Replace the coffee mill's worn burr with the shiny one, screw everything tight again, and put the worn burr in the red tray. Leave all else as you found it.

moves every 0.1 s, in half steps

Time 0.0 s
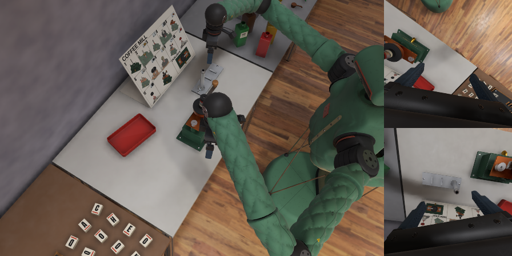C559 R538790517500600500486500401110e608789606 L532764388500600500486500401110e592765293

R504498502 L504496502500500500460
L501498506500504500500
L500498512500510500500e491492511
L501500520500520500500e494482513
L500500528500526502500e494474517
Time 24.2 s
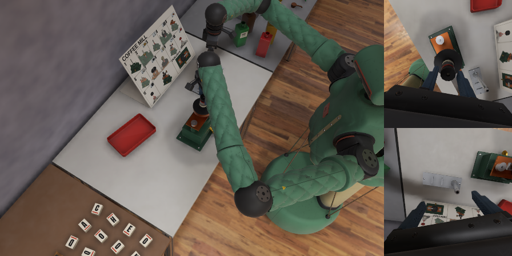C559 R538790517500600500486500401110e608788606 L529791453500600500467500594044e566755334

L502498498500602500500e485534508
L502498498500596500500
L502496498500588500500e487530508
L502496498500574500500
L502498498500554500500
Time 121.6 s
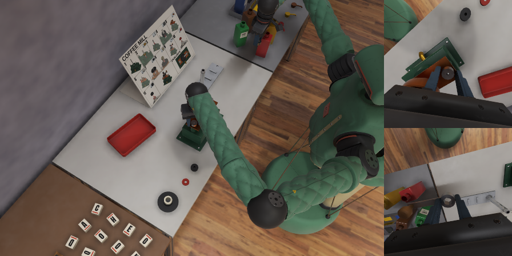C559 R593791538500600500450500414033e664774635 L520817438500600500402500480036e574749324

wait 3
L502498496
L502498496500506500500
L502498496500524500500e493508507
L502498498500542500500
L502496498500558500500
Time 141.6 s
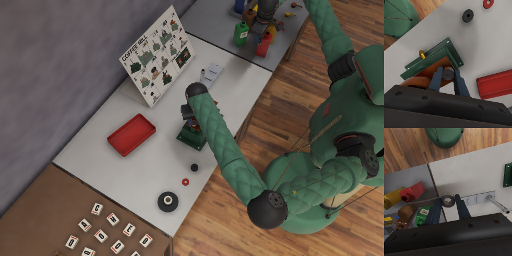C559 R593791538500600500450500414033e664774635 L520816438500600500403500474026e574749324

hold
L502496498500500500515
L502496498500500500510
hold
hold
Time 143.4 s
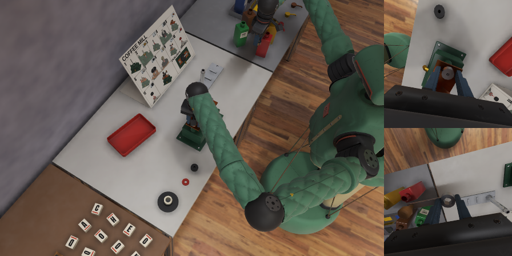C559 R593791538500600500450500414033e664774635 L520816438500600499409500541036e573753323

L502498498500588500500e485526504
L500500498500588500500
L502496498500584500500e489522505
L502500498500572500500
L502496498502560500500
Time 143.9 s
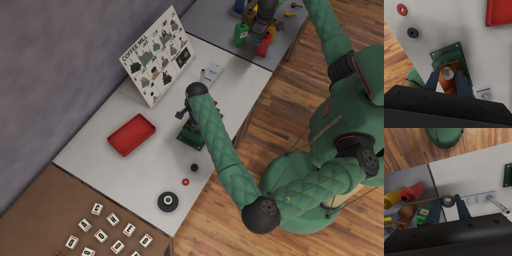C559 R593791538500600500450500414033e664774635 L520816438500600499461501592036e571759322

L502496498500542500500e491512505
L502498496500520500500
hold
hold
L500498498500500500500
hold
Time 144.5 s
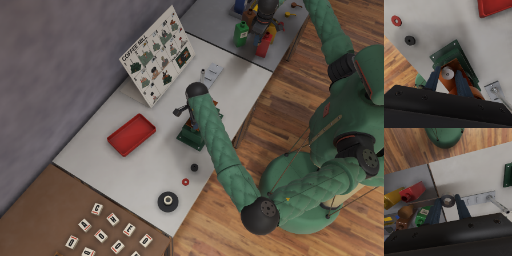C559 R593791538500600500450500414033e664774635 L520816438500600499474501597036e571760322

hold
L502496498500500500464
hold
hold
hold
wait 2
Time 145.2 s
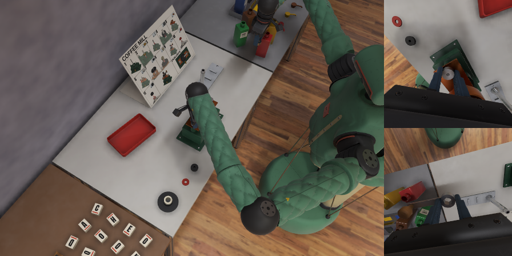C559 R593791538500600500450500414033e664774635 L520816438500600499475501597026e571760322

L502498498502494500500
L502498498502476500500
L502498500500456500500e497494508
L502498500502438500500
L502498500502426502500e499488510
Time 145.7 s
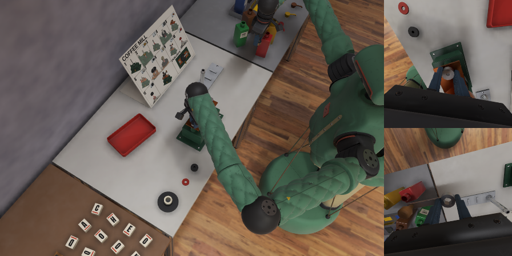C559 R593791538500600500450500414033e664774635 L520816438500600499448501585026e571758322

L502498500500416502500
L502498498500412500500e500482512
L502498500502410500500
L502498498502412500500e500482512
L502498498502416500500
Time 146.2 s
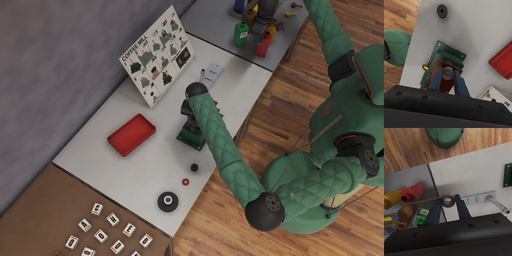C559 R593791538500600500450500414033e664774635 L520816438500600500402501521026e573752323

L502498498500428500500
L502498500500440500500e498488512
L502498500500456502500
L502498500500478502500
hold
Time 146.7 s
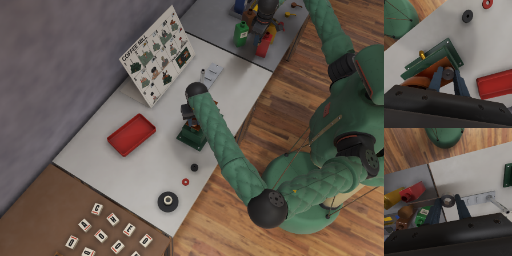C559 R593791538500600500450500414033e664773635 L520816438500600500403500474026e574749324

hold
L502498498502500500514
L502498498502500500510
hold
hold
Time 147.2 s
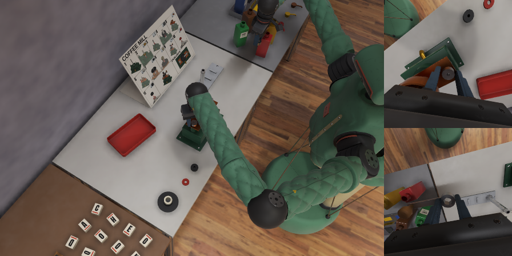C559 R593791538500600500450500414033e664773635 L520816438500600500403500474036e574749324

hold
hold
hold
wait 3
L502496498500508500500
L502498498500524500500
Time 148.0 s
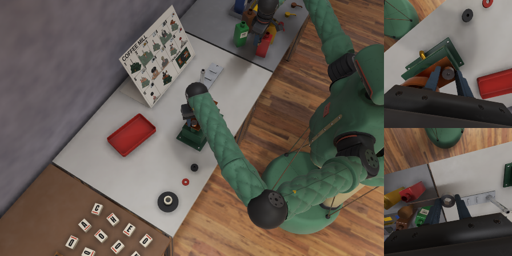C559 R593791538500600500450500414033e664773635 L520816438500600500402500479036e574749324

L502498498500544500500e489516509
L502500498500562500500
L500498498500574502500e487524506
L500498498500582502500
L502496498500586500500e485524504
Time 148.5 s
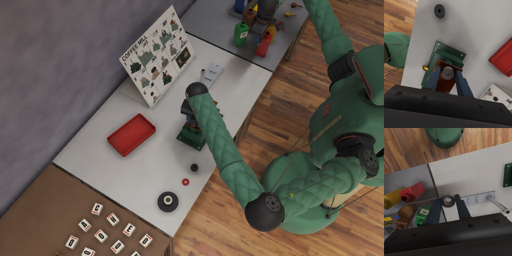C559 R593791538500600500450500414033e664774635 L520816438500600500409500541036e573754323

L502498498500590500500
L502498498500588500500e487524504
L502500498500584500500
L502496498500576500500
L502496496500560500500e491516505
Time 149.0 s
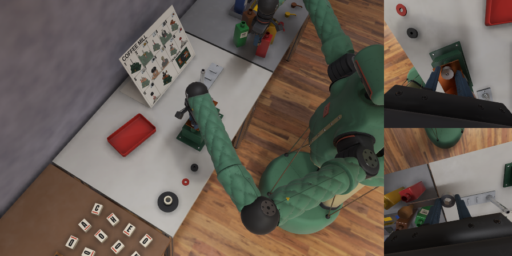C559 R593791538500600500450500414033e664774635 L520816438500600500462500593036e571759322

L502498496500540500500
L502496498500520500500
hold
hold
L502498498500498500464
hold
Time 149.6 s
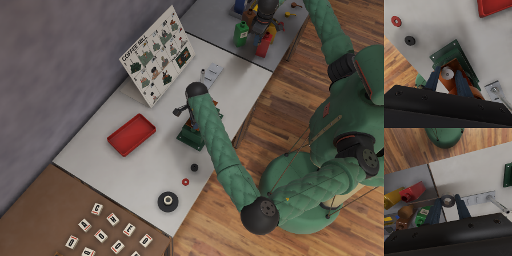C559 R593791538500600500450500414033e664774635 L520816438500600499475501597036e571760322

hold
hold
hold
hold
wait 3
L500498500502486500500
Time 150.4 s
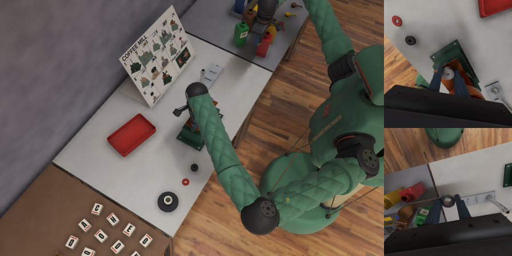C559 R593791538500600500450500414033e664774635 L520816438500600499474501597026e571760322

L500498500502466502500
L500498500502446502500e499490508
L500498500502432500500
L500498500502420500500e499486510
L500498500502412500500
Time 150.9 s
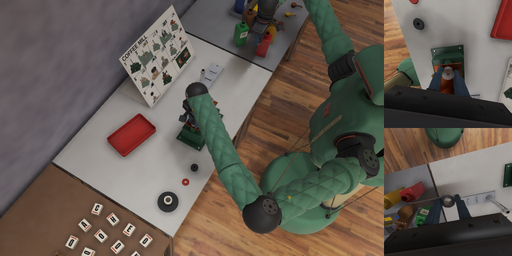C559 R593791538500600500450500414033e664774635 L520816438500600499430501572026e572757323

L500498500500410502500e500482512
L500498498500410502500
L502498498500414502500e502482512
L502498498502420502500
L502498498502432502500e500484512
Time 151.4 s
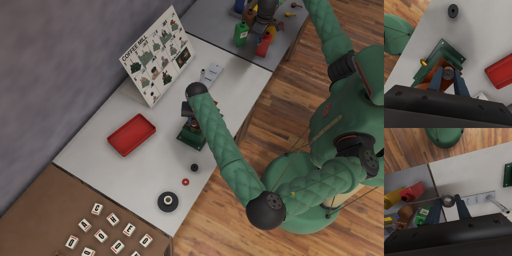C559 R593791538500600500450500414033e664774635 L520816438500600500400500500026e574751324

L502498498500448500500
L502498498500468500500
hold
hold
L502498498500500500515
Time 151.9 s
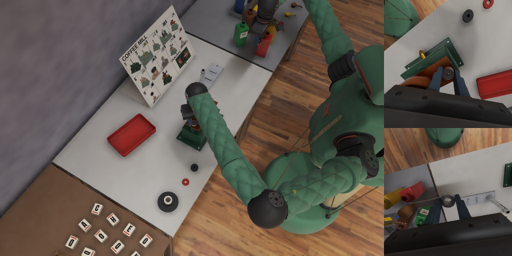C559 R593791538500600500450500414033e664774635 L520816438501600500403501474026e574749324

L502498498500500502510
hold
hold
L502496498
hold
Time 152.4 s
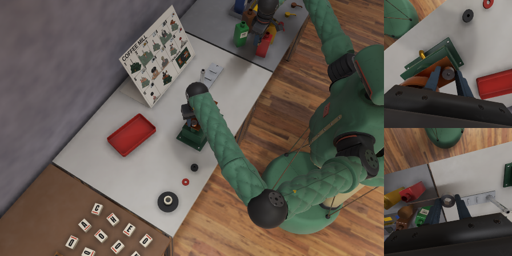C559 R593791538500600500450500414033e664774635 L520816438500600500403500474036e574749324

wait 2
L502498498500502500500
L500498498500516500500
L500498498500534500500
L502498496500552500500e489518505
L502498496500568500500
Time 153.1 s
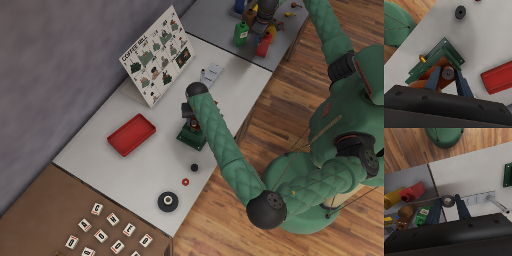C559 R593791538500600500450500414033e664774635 L520816438500600500400500497036e574751324

L502496498500580500500e487524504
L500498498500584500500
L502498498500588500500e485526504
L502498498500588500500
L502496498500584500500e487522506
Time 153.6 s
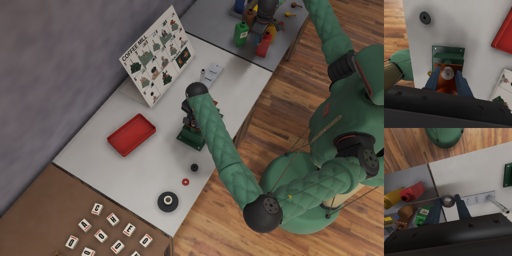C559 R593791538500600500450500414033e664774635 L520816438500600500428500569036e572756322

L502500498500578500500
L502496498500566500500
L502498498500552500500e491514507
L502498498500532500500
L502496498
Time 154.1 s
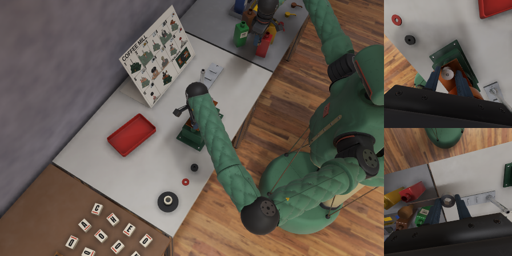C559 R593791538500600500450500414033e664774635 L520816438500600499474501597036e571760322

hold
hold
L502498496500500500464
hold
hold
hold
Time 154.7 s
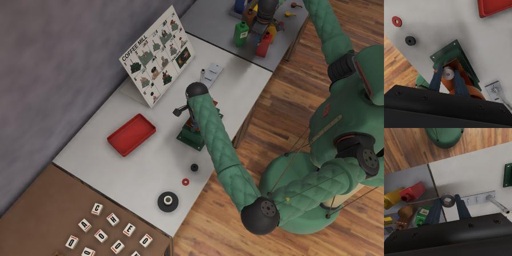C559 R593791538500600500450500414033e664774635 L520816438500600499475501597026e571760322

hold
hold
L500498500502492500500
L500498500502476500500
L500498500502456500500
L502498500502438500500e499490510
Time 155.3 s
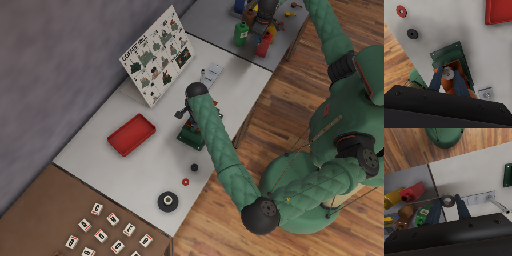C559 R593791538500600500450500414033e664774635 L520816438500600499459501591026e571759322

L502498500502424500500
L502498500500418502500e501484510
L502498498500414502500
L502498498502410502500e501482510
L502498498502412500500
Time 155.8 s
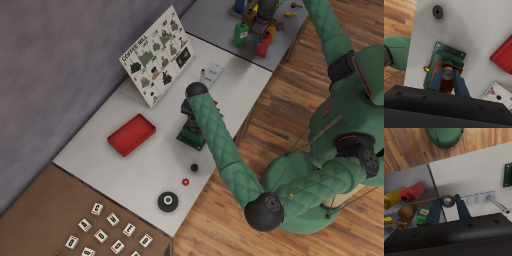C559 R593791538500600500450500414033e664774635 L520816438500600499407501538026e573754323

L502498498502416500500e500482512
L502498498500426500500
L502498498500438500500
L502498498500458500500
L502498498500480500500
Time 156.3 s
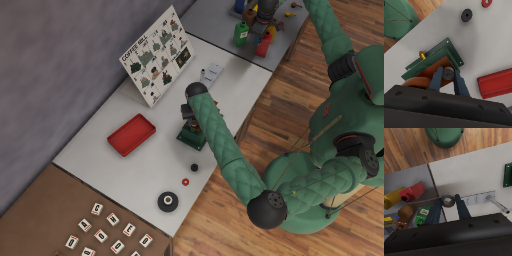C559 R593791538500600500450500414033e664774635 L520816438501600500403501475026e574750324

Le495498509
hold
L502498498500500502500
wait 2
L502498498500500500515
L502498498500500500510
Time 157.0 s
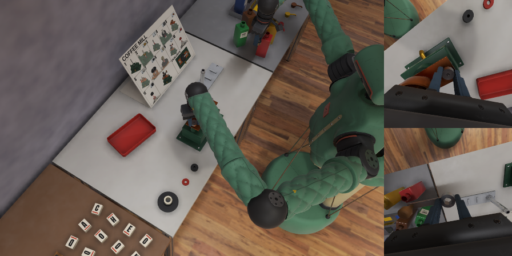C559 R593791538500600500450500414033e664774635 L520816438501600500403501474026e574749324

hold
hold
hold
hold
hold
hold
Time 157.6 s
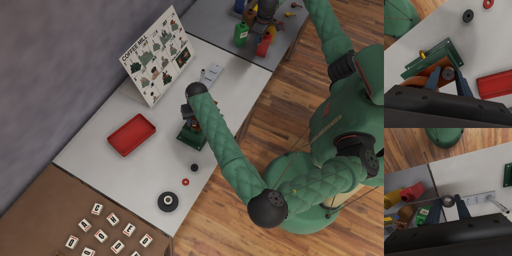C559 R593791538500600500450500414033e664774635 L520816438501600500403500474036e574749324

L502498498500508500500
L502498498500524500500
L502498496500544500500
L501498496500560500500e490520503
L500498498502574500500
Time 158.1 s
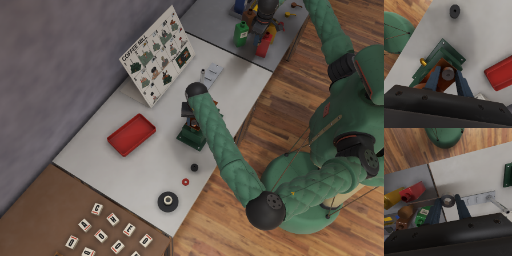C559 R593791538500600500450500414033e664774635 L520816438501600500401501511036e573751324

L502496498502584500500e488524502
L502498498500586500500
L502498498500590502500e487526506
L502500498500588502500
L502498498500584500500e487524504
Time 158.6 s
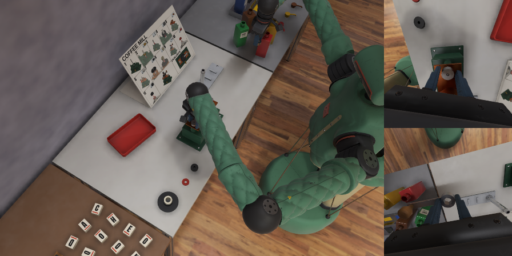C559 R593791538500600500450500414033e664774635 L520816438500600500439500579036e572757322

L502498498500574500500
L502496498500560500500
L502498496500542500500
L500496498500520500500e493506507
hold
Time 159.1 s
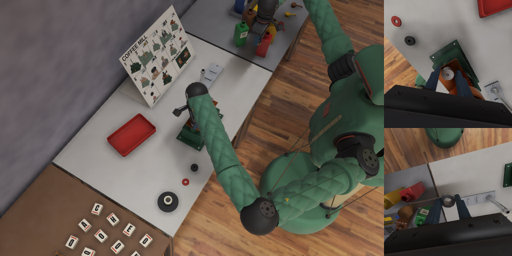C559 R593791538500600500450500414033e664774635 L520816438500600499475501597036e571760322

hold
hold
L502498496500500500464
hold
hold
hold
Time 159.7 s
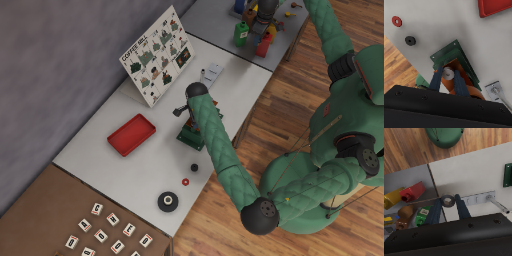C559 R593791538500600500450500414033e664774635 L520816438500600499475501597026e571760322

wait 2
L500496500
L500492500
L500488500502492500500
L500488498502476500500
L500488498502456502500e499490508
L502488498500438502500
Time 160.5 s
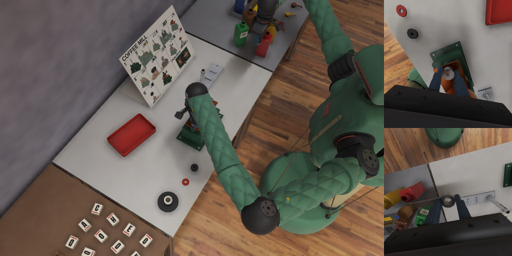C559 R593791538500600500450500414033e664774635 L520816438500600499453501588026e571759322

L502488500500426502500e500482512
L502488500502418500500
L502488500502412500500e502480512
L502488498500410502500
L502488498500412502500e500478514
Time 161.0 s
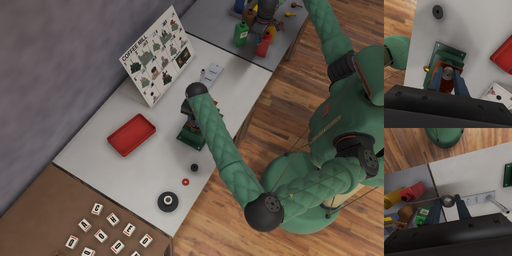C559 R593791538500600500450500414033e664774635 L520816438500600500404500529026e573754323

L502488498500416500500
L502488498500428500500e500482514
L502488498500440500500
L502488498500456500500
L502488498500478500500
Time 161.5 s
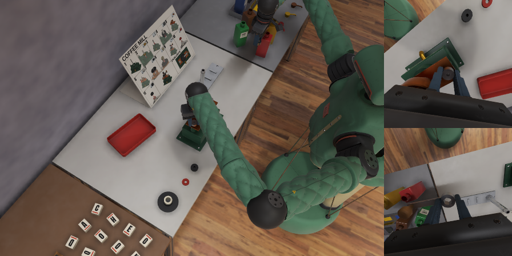C559 R593791538500600500450500414033e664774635 L520816438501600500403500477026e574749324

hold
hold
L502488498500500502515
L502488498500500502510
hold
hold
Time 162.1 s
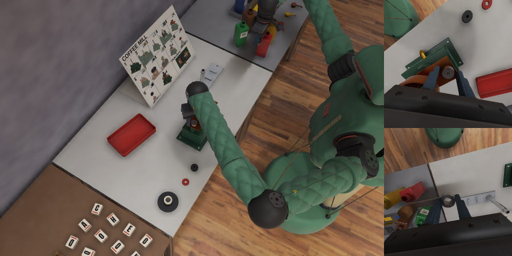C559 R593791538500600500450500414033e664774635 L520815438500600500403500474041e575748324

hold
hold
hold
hold
hold
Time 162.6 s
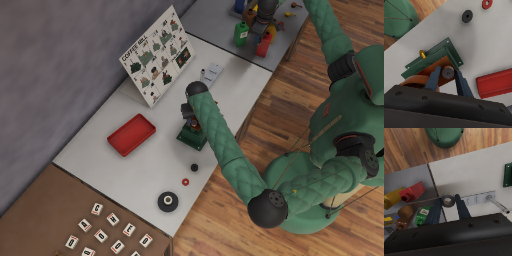C559 R593791538500600500450500414033e664774635 L520815438500600500403500475036e575749324

L502502498
L502506498500506500500
L502504498500524500500e491512507
L502500496502544500500
L502498496500560500500e488520502
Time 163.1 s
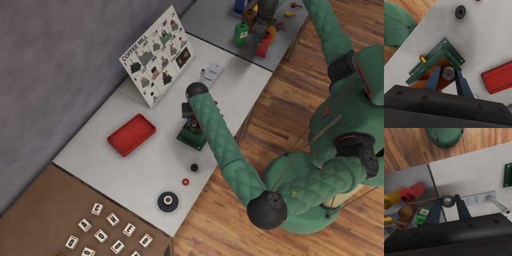C559 R593791538500600500450500414033e664774635 L520816438500600500400500497036e574751324

L502498496500574500500
L502496500500584500500e485524506
L500498498500586500500
L500496498500588500500e487524506
L502498498500588500500
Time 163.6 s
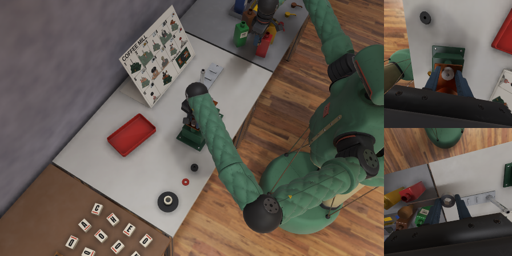C559 R593791538500600500450500414033e664774635 L520816438500600500427500569036e572756323

L502496498500584500500e487524506
L502498498500572500500
L502496498500560500500
L502498498500542500500e491512507
L501498496500520500500
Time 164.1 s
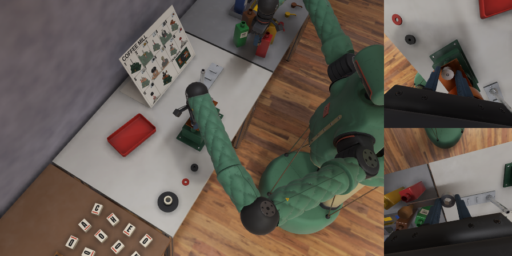C559 R593791538500600500450500414033e664774635 L520816438500600499472501596036e571760322

hold
L502498498
hold
L502498498502500500464
hold
hold
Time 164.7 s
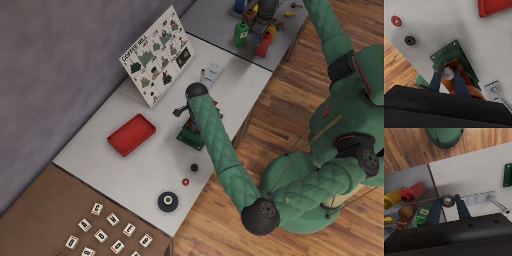C559 R593791538500600500450500414033e664774635 L520816438500600500475500597026e571760322

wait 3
L502494498
L500490498
L500486498500492500500
L500486498500476500500
L502486498500456502500e496488512
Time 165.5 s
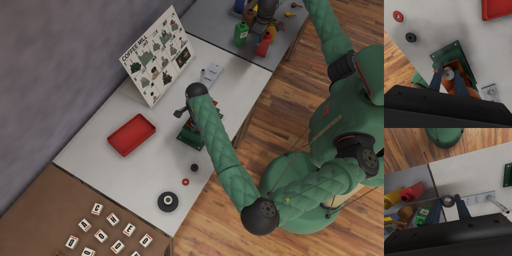C559 R593791538500600500450500414033e664774635 L520816438500600500464500593026e571760322

L502486498500438502500
L502486498500426500500e500480514
L502486498500416500500
L502486498500412500500e500480514
L502486498500412500500
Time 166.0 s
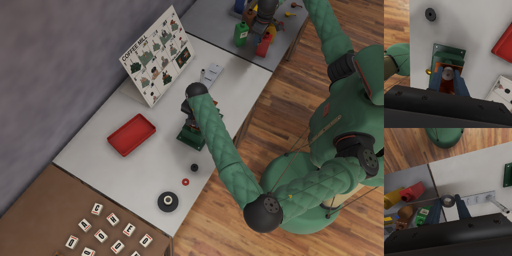C559 R593791538500600500450500414033e664774635 L520816438500600500411500545026e573755323

L502486498500412500500e500478514
L502486498500418500500
L502486498500426500500e500480516
L502486498500442500500
L502486498500458500500
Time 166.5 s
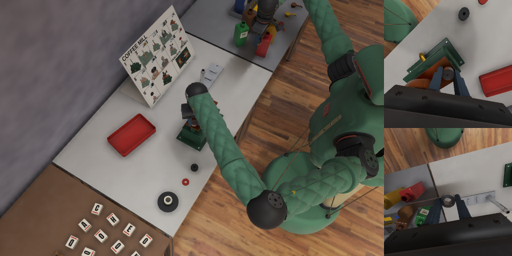C559 R593791538500600500450500414033e664774635 L520816438500600500401500484026e574749324

L502486498500478500500
hold
hold
L502486498500500500515
L502486498500500500510
hold
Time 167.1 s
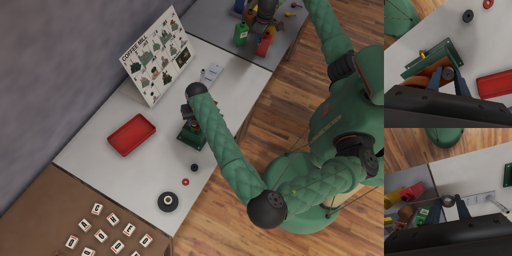C559 R593791538500600500450500414033e665774635 L520815438500600500403500474036e575749324

hold
hold
hold
hold
L502502498
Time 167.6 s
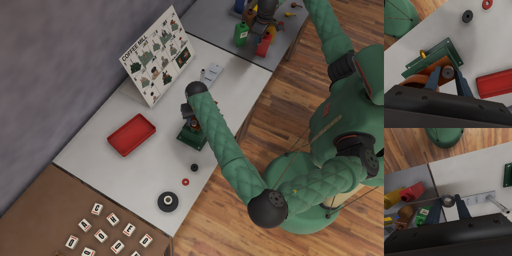C559 R593792538500600500450500414033e664774635 L520815438501600500403500474036e574749324

L504506499500502502500
L502506498500516500500
L502502498500534500500e491512507
L501498496500552500500
L502496496500568500500e488522502
